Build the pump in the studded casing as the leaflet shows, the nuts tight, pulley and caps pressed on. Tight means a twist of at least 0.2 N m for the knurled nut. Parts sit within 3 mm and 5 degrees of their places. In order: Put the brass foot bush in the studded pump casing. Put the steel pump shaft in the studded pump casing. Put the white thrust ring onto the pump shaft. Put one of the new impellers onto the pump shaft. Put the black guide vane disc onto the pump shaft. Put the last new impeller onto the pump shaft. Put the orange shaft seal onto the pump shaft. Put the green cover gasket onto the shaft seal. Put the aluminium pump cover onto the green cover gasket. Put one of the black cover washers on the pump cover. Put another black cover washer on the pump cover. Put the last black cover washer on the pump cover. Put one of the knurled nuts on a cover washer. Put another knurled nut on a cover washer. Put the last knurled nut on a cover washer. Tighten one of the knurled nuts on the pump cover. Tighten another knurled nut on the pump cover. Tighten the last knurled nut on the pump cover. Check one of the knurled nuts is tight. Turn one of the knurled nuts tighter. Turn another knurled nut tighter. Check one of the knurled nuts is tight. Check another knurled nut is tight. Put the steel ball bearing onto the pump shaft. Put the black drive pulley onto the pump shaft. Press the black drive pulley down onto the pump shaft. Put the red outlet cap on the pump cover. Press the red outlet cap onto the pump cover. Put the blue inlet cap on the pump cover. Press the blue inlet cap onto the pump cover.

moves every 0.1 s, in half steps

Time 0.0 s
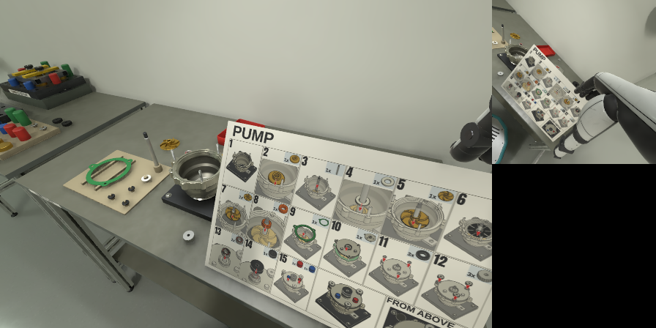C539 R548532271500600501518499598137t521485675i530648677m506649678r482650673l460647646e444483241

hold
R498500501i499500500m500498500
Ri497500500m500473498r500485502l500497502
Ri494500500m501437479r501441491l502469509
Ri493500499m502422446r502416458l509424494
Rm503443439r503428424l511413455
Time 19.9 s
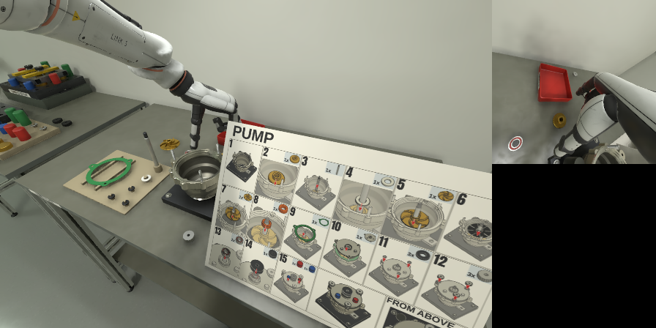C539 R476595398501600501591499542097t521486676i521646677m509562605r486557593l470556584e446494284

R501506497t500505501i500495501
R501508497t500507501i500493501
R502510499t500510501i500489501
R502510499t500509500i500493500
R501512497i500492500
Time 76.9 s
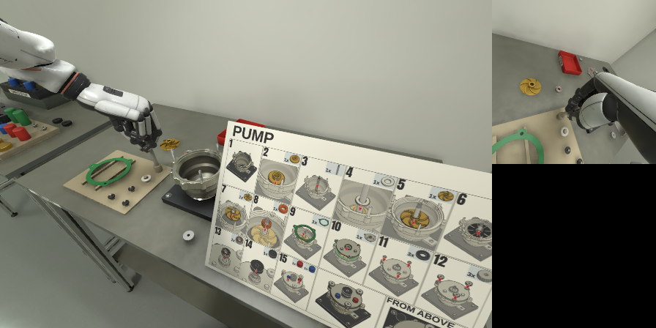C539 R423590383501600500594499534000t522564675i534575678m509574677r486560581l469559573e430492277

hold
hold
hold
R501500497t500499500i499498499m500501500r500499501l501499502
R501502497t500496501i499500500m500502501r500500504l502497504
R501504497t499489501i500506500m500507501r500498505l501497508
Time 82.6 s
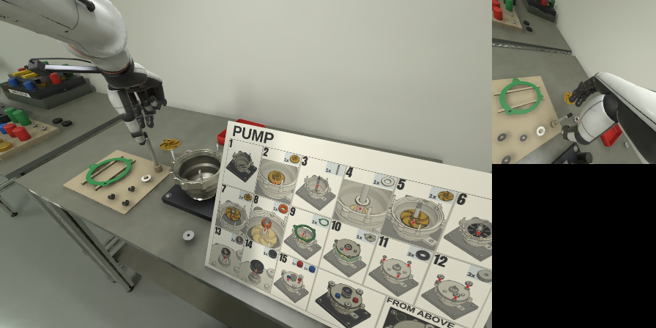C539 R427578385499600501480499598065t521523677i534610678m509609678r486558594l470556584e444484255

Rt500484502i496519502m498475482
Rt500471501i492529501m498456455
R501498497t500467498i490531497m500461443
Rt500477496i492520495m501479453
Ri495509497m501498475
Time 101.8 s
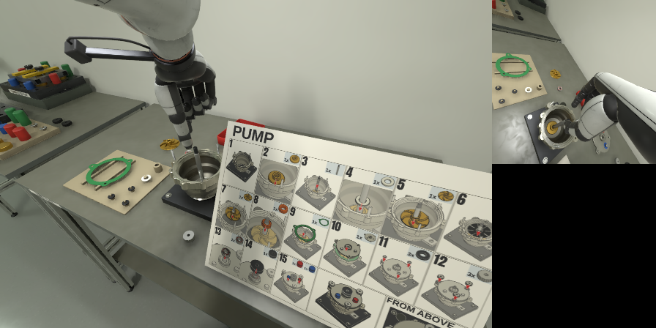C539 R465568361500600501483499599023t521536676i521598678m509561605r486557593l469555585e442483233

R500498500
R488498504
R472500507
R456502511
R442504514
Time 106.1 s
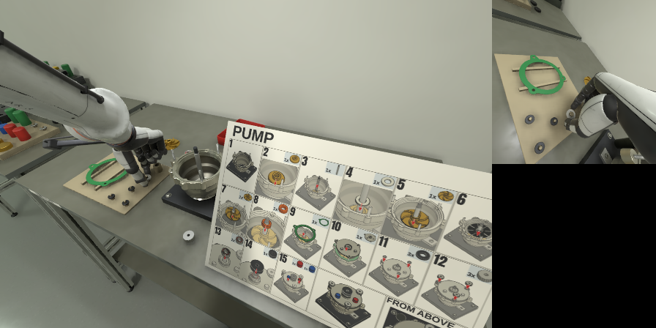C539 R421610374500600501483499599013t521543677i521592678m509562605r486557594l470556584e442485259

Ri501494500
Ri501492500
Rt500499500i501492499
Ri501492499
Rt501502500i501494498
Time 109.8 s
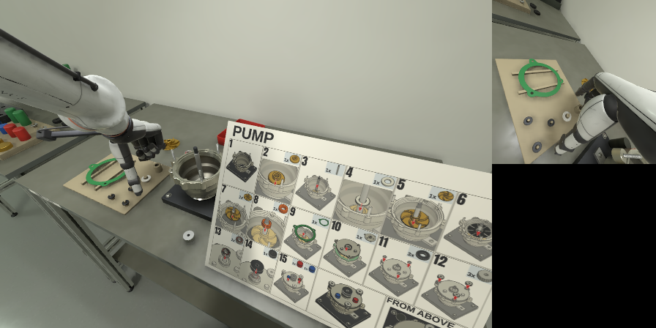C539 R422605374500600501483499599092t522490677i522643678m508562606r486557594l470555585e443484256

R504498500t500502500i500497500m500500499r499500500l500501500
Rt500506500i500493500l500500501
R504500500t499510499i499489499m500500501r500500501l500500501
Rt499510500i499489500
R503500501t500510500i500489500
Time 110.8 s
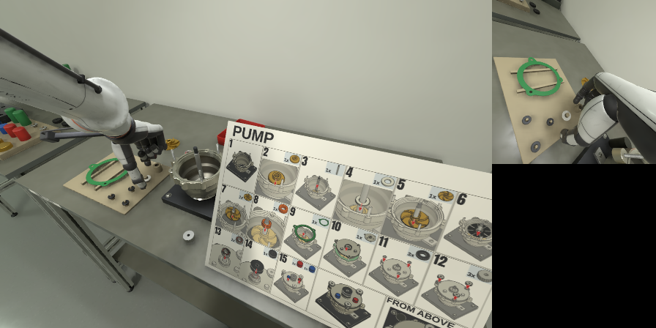C539 R422606375500600501483499599046t521517677i522607670m508562606r486557594l470555585e443484257

R502512499t500509491i502489482
R502514499t501510483i502490490
R502514499t501507485i501496497
R502512499t501504490i501496500
R502508499t501507493i500497500
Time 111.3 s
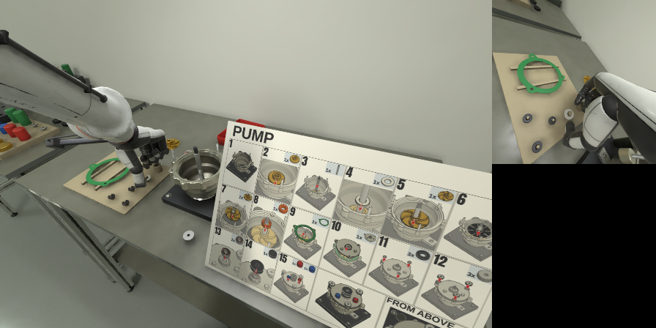C539 R423610375500600501483499599028t523530658i524597657m508562605r486557594l470555585e443485260

R501504497t500504500i500499500
Rt500503500i500497499m500500498r500500498l500500499
Rt500499499i500499500m500501500r499500500l501500500
R502500499t501502497r500500501
Rm500500501r500500501l500500501
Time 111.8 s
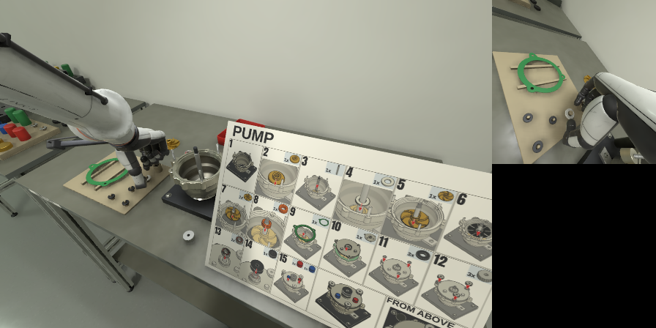C539 R423611375500600501483499599023t523534655i524595657m509562605r486557594l470555585e443485260

Rt501505499
Rt500503499i500498499l500500499
R501502497t501504499i501495498m500500497r500500497l500501497
R501506497t500499500i500499500m500500501r500500499l501500500
R500508496t500501500i500498500m500501500l501500500
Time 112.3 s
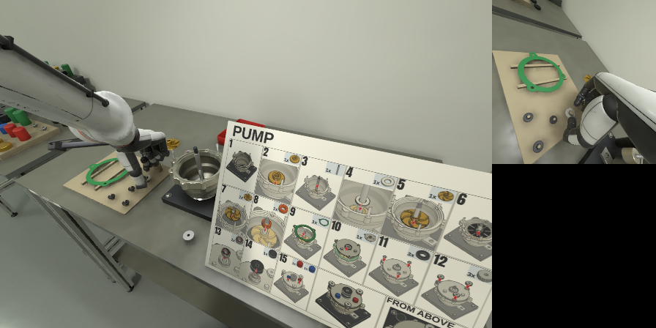C539 R423612374500600501483499599018t524538654i524592656m509561604r486557592l470556584e443485261

R501508497i500502501m500500502r500500502l500499502
R501508497i500501500l500500501
R501506497m500500501
R501502497
R502500499
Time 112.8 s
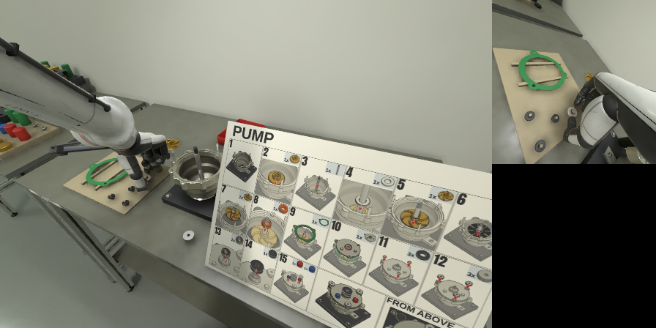C539 R423614374500600501483499599018t524539654i524594656m509562605r486557594l470555585e442485262

hold
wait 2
Rt500505500i500495500
hold
Ri500495500
Ri501495500
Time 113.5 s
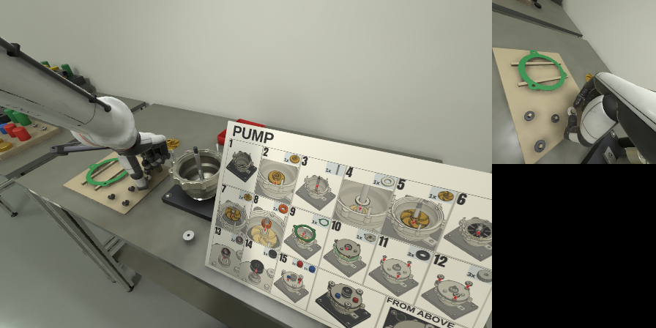C539 R423614374500600501483499599011t524544654i525589657m509562605r486557594l470555585e442485262

Rt500501501i500495500
Rt500502501i500495500
Rt500503500i500495500
Rt500501500i500499500
Rt501502498i501497498m500500499r500500499l500500499
Rt501504498i501495497m500500496r500500496l500500497
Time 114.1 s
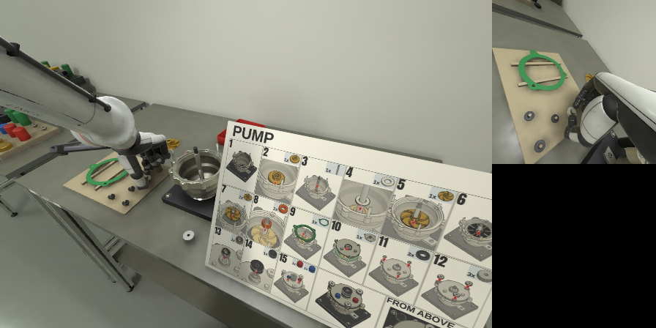C539 R423614374500600501483499599008t524544655i525586657m509562605r486557594l470555585e442485262

Rt501506497i501494497m500500495l501500496
Rm500500495r500500496l501501496
Rt501507497i501493497m500500495r500500496l501501496
Rt501506498i501494498m500500496r500500496l501501496
Rt500504499i500496499m500500496r500501496
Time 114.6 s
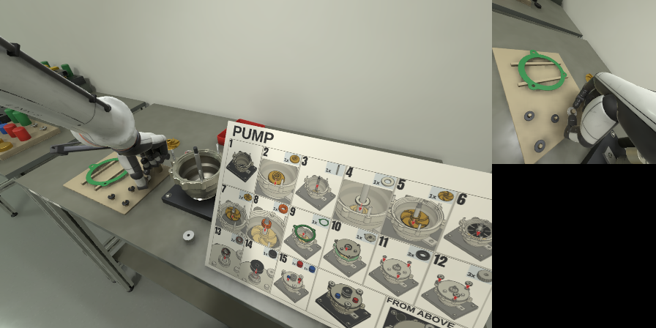C539 R423614374500600501483499599008t524544655i525585657m509562597r486557587l471557579e442485262

R501498497t500503499m500500496r500501496l500501497
R501494497m500501497
R501490497i501496498m500501499r499502498l499501499
R500486500r499502500
R500484500
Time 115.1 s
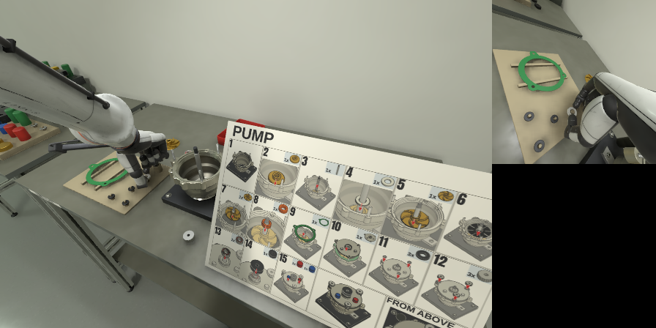C539 R423612374500600501483499599008t524544655i525585657m509563594r486559583l469558576e442485261

R499482498
R501480497
R501480497
R502484499
R500492500
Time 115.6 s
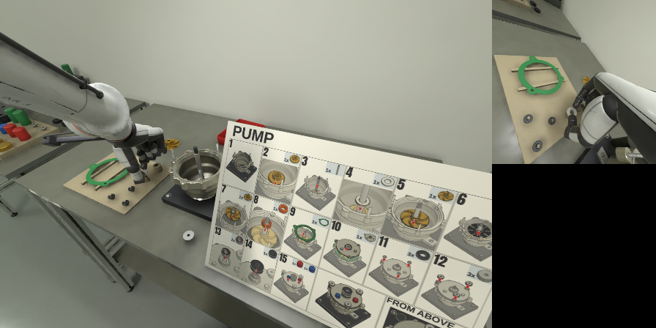C539 R422608374500600501483499599009t524544655i525585657m509563594r485559584l469558576e443484258

hold
hold
hold
R502486499
R504472498
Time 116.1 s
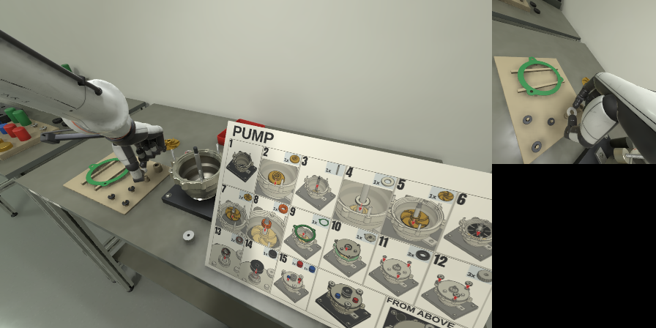C539 R422606374500600501483499599009t524544655i525585657m509563594r485559584l469558576e443484258

R504456500m500500501
R504446500l501500501
R505438497
R509436495500502500500
R516434492500508500500t501504498l501500500
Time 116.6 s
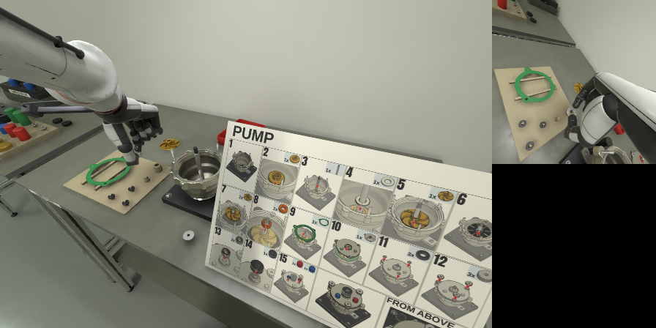C539 R424590374500600502485498599009t524544655i525585657m509563595r485560584l469558577e444483249

R526436489500516500500t501505498i501495498m500500499r500500498l500500499
R541438483500522500500m500501497r500501497l500500498
R553446480497526499500t501506498i501494497m500501496r500501496l500501497
R559458479497526499500m500501496
R561472480499526498500t501507497i501493497r500501498l500501498
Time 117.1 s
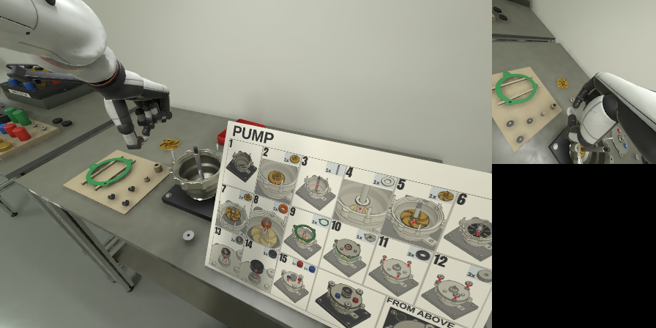C539 R437576369499600502507498600009t525544655i525585657m509564590r486560581l469559573e445483237

R563484479499528498500t500507497
R564488481499528498500m500500499r500501499
R568494479499530498500
R572498479498530496500
R574498478498530496500
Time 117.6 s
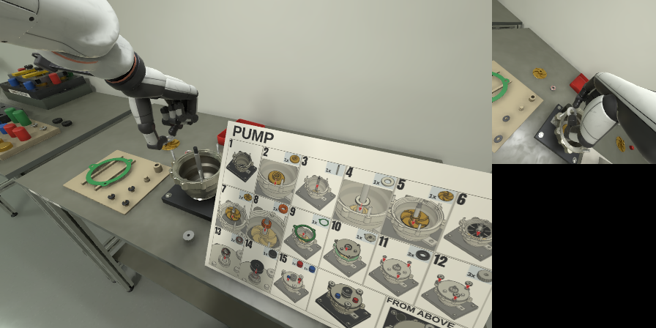C539 R455574363499600502534498594009t525544655i525585657m509564589r486561580l468559573e445483231

R570496480499530498500
R559498483499526498500
R548502489498520496500
R534510492
R524514494
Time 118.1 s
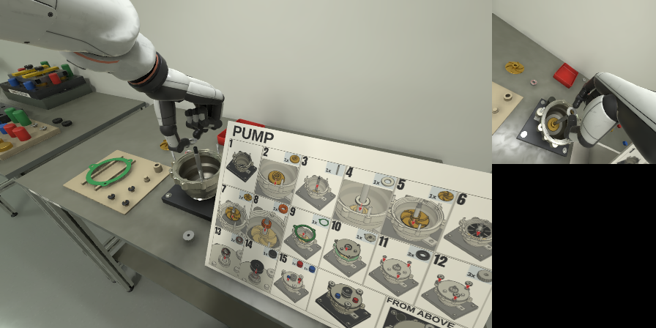C539 R468575360500600501550499587009t525544655i525585657m509564589r486561580l468559573e443484229

R512510496
R504504498
hold
R502500499500502500500
hold
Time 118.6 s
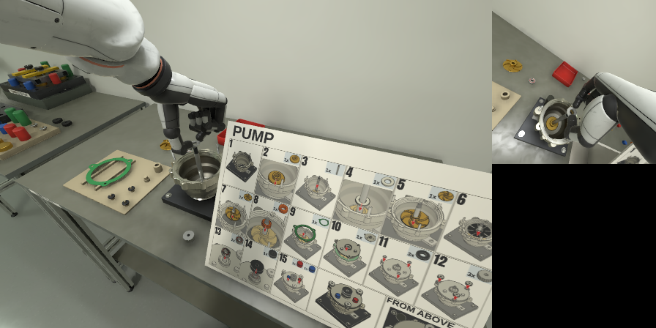C539 R469576360501600501551499586009t525544655i525585657m509564589r486561580l468559573e443483230

hold
R499502498
R501506497
R501510497
R500510500
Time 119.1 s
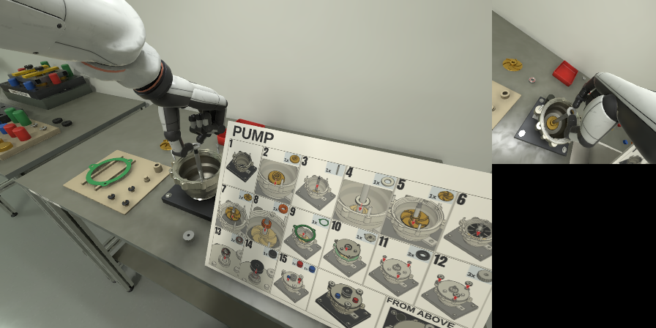C539 R469577359501600501551499586009t525544655i525585657m509564589r486561580l468559573e443483230

R500510500
R502510499
R502512499
R501510497
R501506497
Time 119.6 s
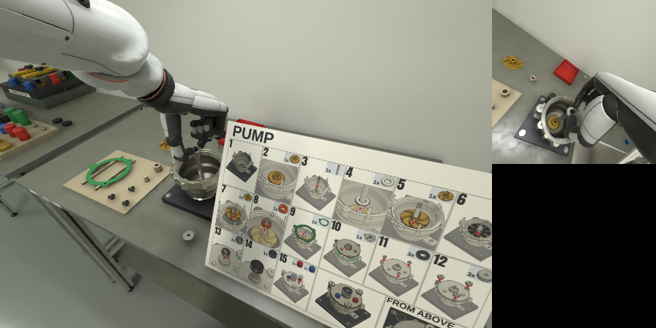C539 R469580359501600501551499586009t525544655i525585657m509564589r486561580l468559573e444483231

hold
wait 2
R500504500
R500508500
R499514498
R499514498
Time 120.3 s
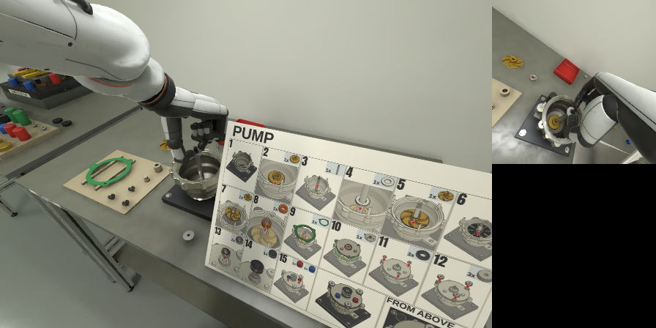C539 R469582359501600501551499586009t525544655i525585657m509564589r486561580l468559573e444483232

R499516498
R501516497
R501514497
R500510500
R500504500
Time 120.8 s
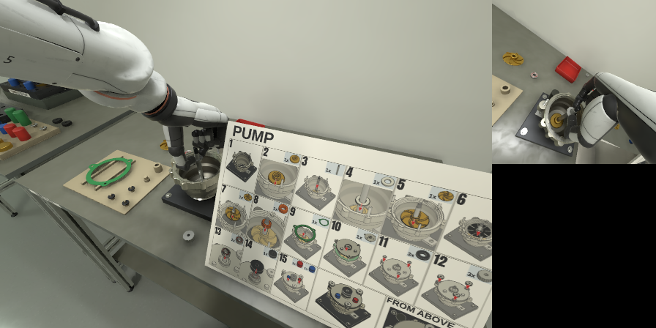C539 R469586359501600501551499586009t525544655i525585657m509564589r486561580l468559573e444483233

hold
hold
Rt500503499i500497499
Rt501500500i500499500
Rt500499500i500501500
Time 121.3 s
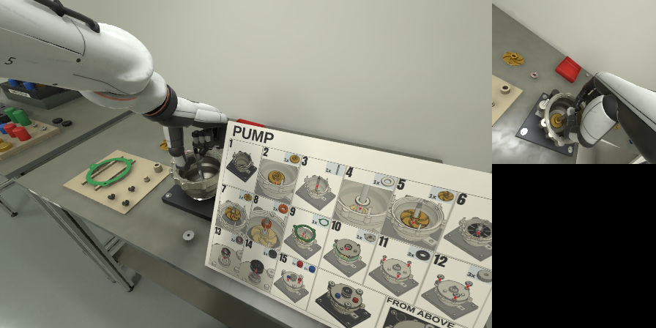C539 R469587359501600501551499586009t525544655i525585657m509564589r486561580l468559573e444483233

Rt500498500i500502500
Rt500497500i500503500
Rt499494500i499508500m500499506r500497504l501498503
Rt499497499i499507499m500499508r500496505l500498504
Rm500499508r500497510l501497508
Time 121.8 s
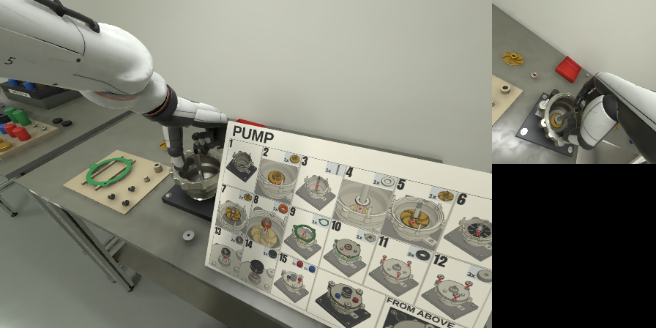C539 R469587359501600501551499586018t524539654i524593657m509563595r486558584l469557576e444483233

Rt500501500m500500509l501500505
Rm500499508r500500506l501500504
Rr500500503l501500502
Rm500500503r500500503l500500502
R501496497i500499500l500500502
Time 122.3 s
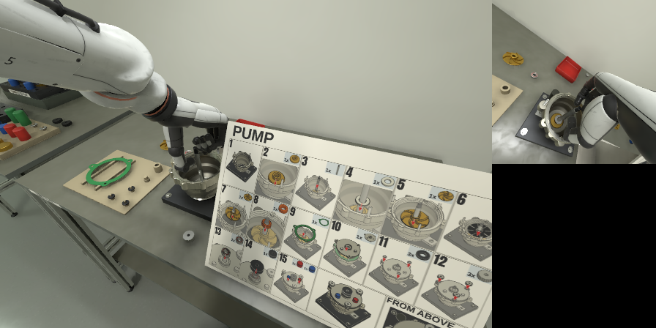C539 R469586359501600501551499586017t524540655i524594656m509562605r486557592l469557582e444483233

R501490497r500500502l500500502
R501482497
R502474499l501499501
R502466499l501499501
R501462497
